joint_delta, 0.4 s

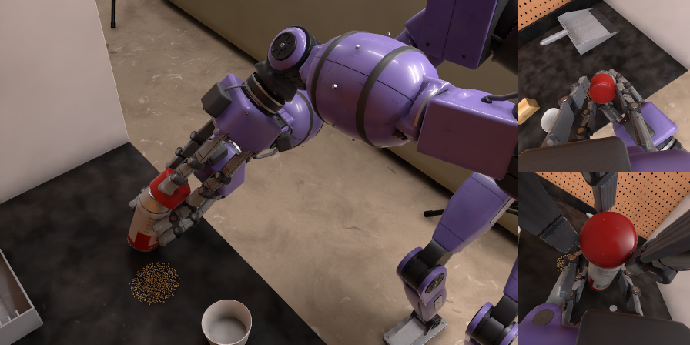R joints 34 42 8 118 -164 42 -169, 702 -312 937, 98 6 -19, 10 -96 26, 53. L joints 136 22 -87 86 -123 68 -98, 653 -287 1017, 68 -27 -68, -38 -93 -1, 48. Torso joints 355. Camera 913 210 1577, -45 -54 -71, -77 64 0

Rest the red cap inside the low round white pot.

R500500500500500500500491 L511509508516510512502490
